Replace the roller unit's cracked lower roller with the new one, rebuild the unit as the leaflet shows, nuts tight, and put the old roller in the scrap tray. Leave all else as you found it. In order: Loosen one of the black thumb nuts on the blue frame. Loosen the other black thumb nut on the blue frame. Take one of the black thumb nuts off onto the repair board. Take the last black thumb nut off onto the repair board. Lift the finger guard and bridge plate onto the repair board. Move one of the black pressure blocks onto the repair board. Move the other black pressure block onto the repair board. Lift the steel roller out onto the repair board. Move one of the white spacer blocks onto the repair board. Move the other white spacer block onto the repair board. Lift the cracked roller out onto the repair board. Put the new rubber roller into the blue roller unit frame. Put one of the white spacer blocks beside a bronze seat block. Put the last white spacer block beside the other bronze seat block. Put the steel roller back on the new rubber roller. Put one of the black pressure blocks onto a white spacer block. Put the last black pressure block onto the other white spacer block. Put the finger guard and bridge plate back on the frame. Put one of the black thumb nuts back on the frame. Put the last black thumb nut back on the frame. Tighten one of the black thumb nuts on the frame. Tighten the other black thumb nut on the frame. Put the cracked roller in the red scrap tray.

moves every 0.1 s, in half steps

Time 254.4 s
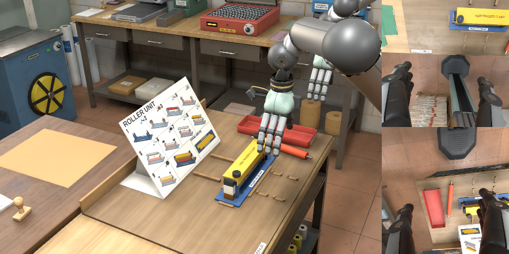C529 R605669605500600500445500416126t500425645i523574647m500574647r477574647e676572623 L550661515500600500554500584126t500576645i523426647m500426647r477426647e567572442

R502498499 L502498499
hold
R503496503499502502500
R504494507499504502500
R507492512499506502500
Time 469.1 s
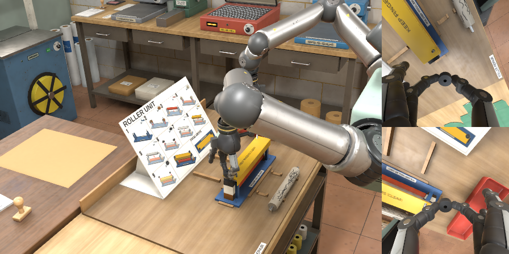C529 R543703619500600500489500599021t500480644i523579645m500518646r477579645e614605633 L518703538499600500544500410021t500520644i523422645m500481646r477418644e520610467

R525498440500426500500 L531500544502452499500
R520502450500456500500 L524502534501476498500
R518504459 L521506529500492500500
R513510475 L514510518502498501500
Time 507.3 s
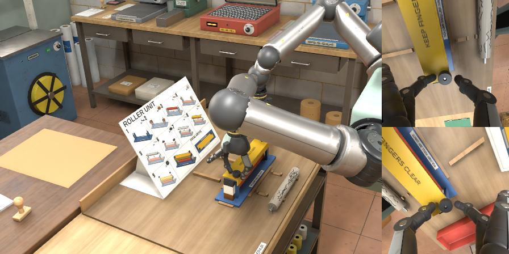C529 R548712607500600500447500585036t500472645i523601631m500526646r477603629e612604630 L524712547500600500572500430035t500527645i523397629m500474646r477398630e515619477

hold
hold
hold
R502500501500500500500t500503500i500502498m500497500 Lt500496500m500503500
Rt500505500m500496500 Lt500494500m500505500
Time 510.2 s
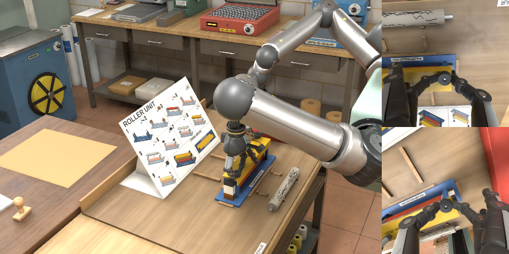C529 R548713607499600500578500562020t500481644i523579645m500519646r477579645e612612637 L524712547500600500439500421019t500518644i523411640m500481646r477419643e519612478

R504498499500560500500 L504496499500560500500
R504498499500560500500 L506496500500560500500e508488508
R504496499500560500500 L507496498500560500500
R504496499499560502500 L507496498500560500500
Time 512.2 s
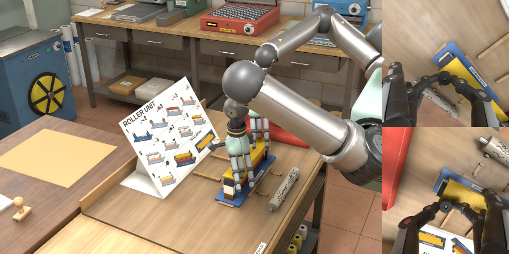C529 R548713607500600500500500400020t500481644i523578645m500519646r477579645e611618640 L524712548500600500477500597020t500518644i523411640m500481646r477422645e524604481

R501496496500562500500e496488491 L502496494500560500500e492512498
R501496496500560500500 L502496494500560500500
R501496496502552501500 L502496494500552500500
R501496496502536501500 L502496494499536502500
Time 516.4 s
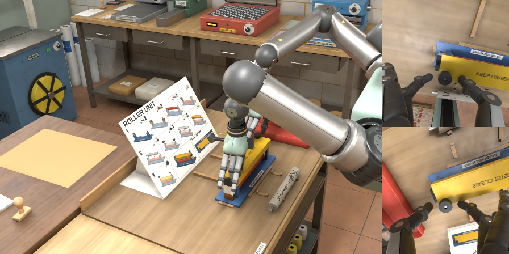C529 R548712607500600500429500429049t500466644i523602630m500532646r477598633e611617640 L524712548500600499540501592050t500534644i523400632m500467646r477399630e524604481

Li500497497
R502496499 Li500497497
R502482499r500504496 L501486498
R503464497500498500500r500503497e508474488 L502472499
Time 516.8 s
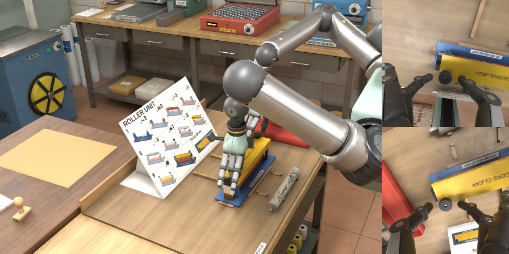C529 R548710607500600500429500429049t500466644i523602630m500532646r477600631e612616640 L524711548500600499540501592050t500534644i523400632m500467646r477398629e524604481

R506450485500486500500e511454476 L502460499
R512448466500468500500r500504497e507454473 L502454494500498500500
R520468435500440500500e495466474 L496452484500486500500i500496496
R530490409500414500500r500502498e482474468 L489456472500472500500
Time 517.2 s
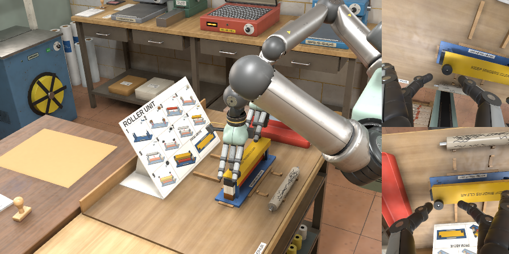C529 R552702597500600500457500410049t500466644i523602630m500532646r477603629e613607635 L523701546500600499533501594050t500534644i523400632m500467646r477398629e527600477

R532498399502406501500e477478464 L480468453500454500500
R532498399502412501500e475480462 L474478437500440500500
R534498399500418500500e470490465 L472482430500434500500
R534500401498422499500 L472482430500432500500
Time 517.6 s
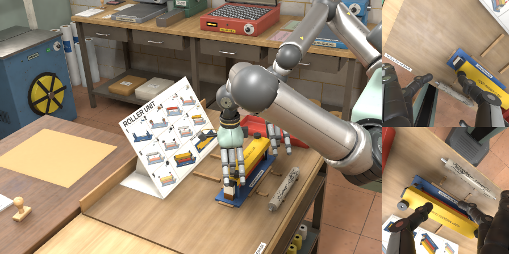C529 R558702575499600501521501402049t500466644i523602630m500532646r477603629e608603626 L517696532500600500489500599050t500534644i523400632m500467646r477398629e527600463

R533502403498420499500 L474484430500432500500
R531510409500420500500 L474484430500434500500e508512440
R525532424500422500500 L475484433498436499500
R520554443500430500500 L477484440498440501500
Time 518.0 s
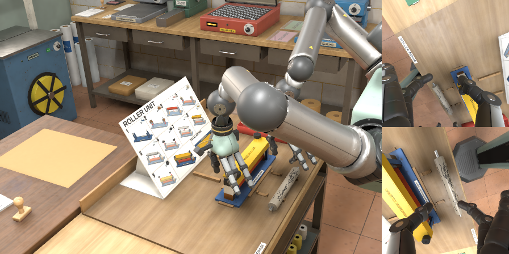C529 R563707557499600501572501431049t500466644i523602630m500532646r477603629e600602616 L511693517501600500443500582050t500534644i523400632m500467646r477398629e529603449

R513562468498446499500e462524471 L482488453498452501500
R507552491498466499500 L489490472500470500500
R504528501498482499500 L497494487500484500500
R504508501
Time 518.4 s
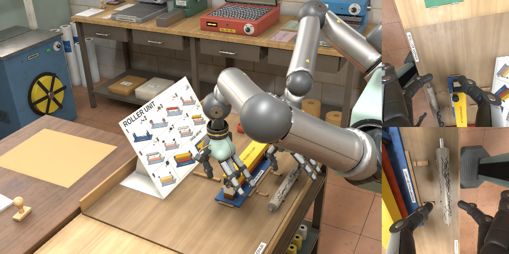C529 R564716554500600500586500449049t500466644i523602630m500532646r477603629e594606612 L508692512500600500427500568050t500534644i523400632m500467646r477398629e530606442

hold
hold
hold
Rt500494503i500497503m500507502r500496503
Rt500480504i500488509m500518503r500487509
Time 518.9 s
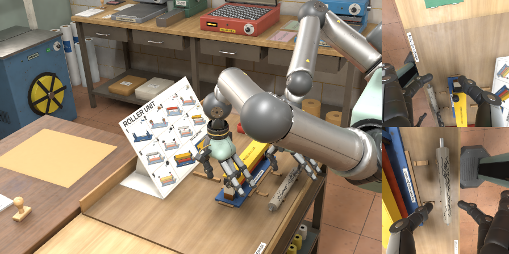C529 R564716554500600500586500449051t500465645i523602630m500534647r477602630e594606612 L508692511500600500427500569050t500534644i523400632m500467646r477398629e530605442

Rt500467503i500478515m500533502r500478515
Rt500468500i500477514m500533499r500476514
Rt500474497i500482510m500522498 L502498501
Rt500485496i500490504m500513497
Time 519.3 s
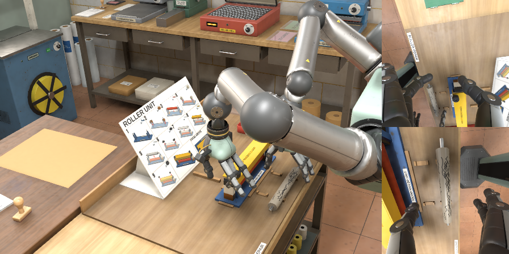C529 R564716554500600500586500449118t500432648i523579645m500568648r477578645e594606612 L508692512500600500427500569050t500534644i523400632m500467646r477398629e530605442

hold
hold
R504502501t500499499i500498500m500499500r500497501
R504508501t500504499i500495500m500495500r500494500
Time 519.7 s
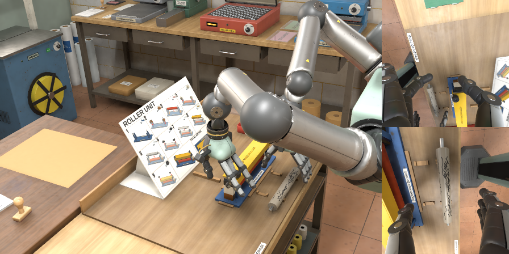C529 R564717554500600500586500449126t500426645i523574646m500574647r477574646e594606612 L508692512500600500427500569050t500534644i523400632m500467646r477398629e530605442

R504510501t500507500i500491500m500491500r500491500
R502508501t500510500i500490500m500490500r500490500
R502508501t500510500i500489500m500490500r500490500
R504510501t500509500i500489500m500489500r500489500
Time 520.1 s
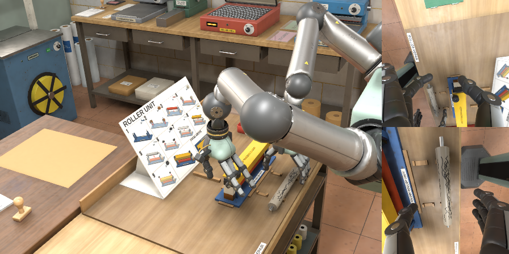C529 R564719554500600500586500449109t500435645i523562647m500562647r477563647e592608612 L508692512500600500427500569050t500534644i523400632m500467646r477398629e530605442

R504510501t500507500i500489500m500490500r500489500
R504508501t500506500i500489500m500490500r500489500
R502508501t500506500i500489500m500490500r500489500
R502508499t500507499i500488500m500489499r500488500
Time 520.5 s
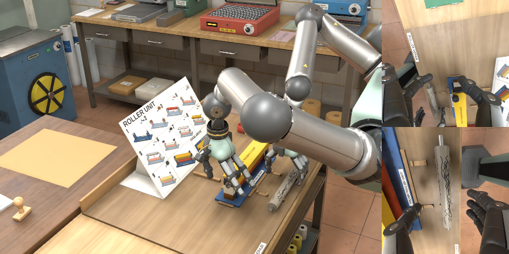C529 R565721554500600500586500449092t500442646i523551647m500552647r477551647e591609612 L508692512500600500427500569050t500534644i523400632m500467646r477398629e530605442

R504508501t500508499i500488500m500489499r500488500
R504508501t500509499i500488500m500489500r500488500
R504508501t500509500i500488500m500489500r500488500
R504508501t500510500i500495500m500489500r500490500
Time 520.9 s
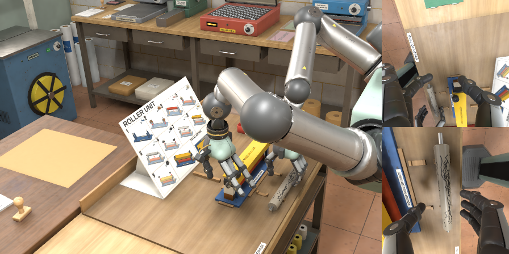C529 R565723554500600500586500449071t500450645i523537647m500539646r477538647e590610612 L508692512500600500427500569050t500534644i523400632m500467646r477398629e530605442

R504510501t500510500i500495500m500495500r500495500
R502516501t500510500i500496500m500495500r500496500
R502526501t500510500r500498500
R502536501t500501500i500499500m500499500
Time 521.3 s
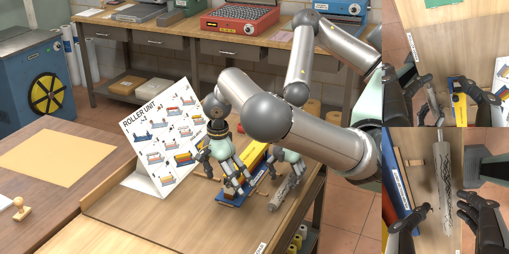C529 R565727554500600500586500449051t500462645i523530647m500530647r477530647e588613611 L508692512500600500427500569050t500534644i523400632m500467646r477398629e530605442

R502534501t500509498i500494499m500494499r500494499
R504526501t500501500i500499500m500499500r500499500
R504520501t500505500r500501500
R502514499t500506500i500498500m500498500r500499500
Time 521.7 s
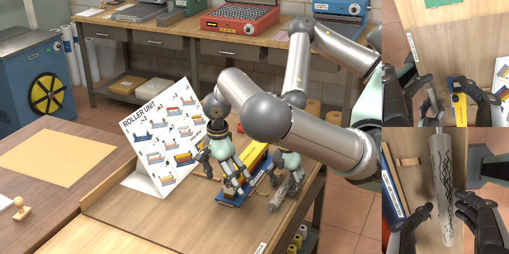C529 R565734554500600500586500449044t500466645i523528647m500528646r477527647e586618611 L508692512500600500427500569050t500534644i523400632m500467646r477398629e530605442

R502508501t500517496i500492498m500492498r500493498
Rt500501500i500501500m500501500r500501500
Rt500498500
Rt500494502
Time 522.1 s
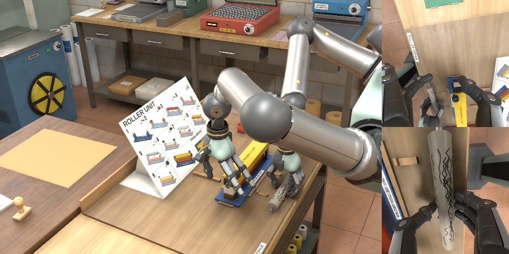C529 R565735554500600500586500449033t500474643i523525646m500525646r477525646e585618611 L508692512500600500427500569050t500534644i523400632m500467646r477398629e530605442

hold
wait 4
Rt500504500i500496500m500497500r500497500
Rt500505500i500495500m500496500r500495500
Rt500505500i500495500m500496500
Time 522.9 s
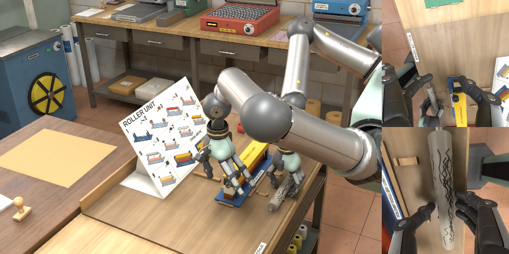C529 R565735554500600500586500449037t500471645i523526647m500527646r477527647e585618611 L508692512500600500427500569050t500534644i523400632m500467646r477398629e530605442

Rt500505500i500495500m500496500r500495500
Rt500505500i500495500m500496500r500495500
Rt500505500i500495500m500496500r500495500
Rt500502500i500500499m500496500r500499500
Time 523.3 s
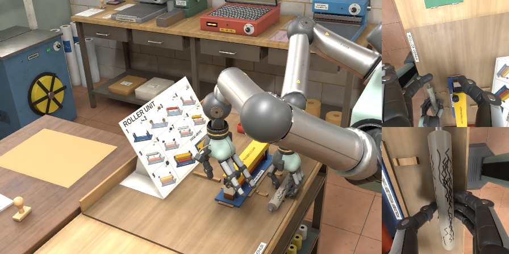C529 R565735554500600500586500449029t500476645i523522647m500523646r477522647e585618611 L508692512500600500427500569050t500534644i523400632m500467646r477398629e530605442

Rt500506498i500496499m500498500r500497499
Rt500520492i500489496m500491497r500490496
Rt500532484i500482494m500484494r500483494
Rt500535481i500480493m500482493r500480493
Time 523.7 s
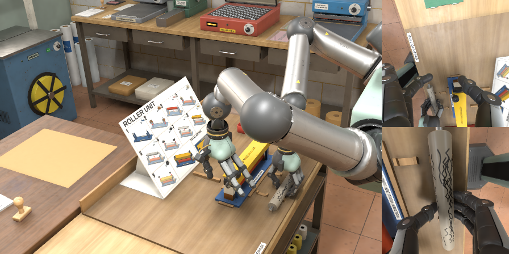C529 R565735554500600500586500449025t500479644i523521646m500521646r477521646e585619611 L508692512500600500427500569050t500534644i523400632m500467646r477398629e530605442

Ri500480493m500482494
R504496501
R504496501t500532483r500480493
hold
hold
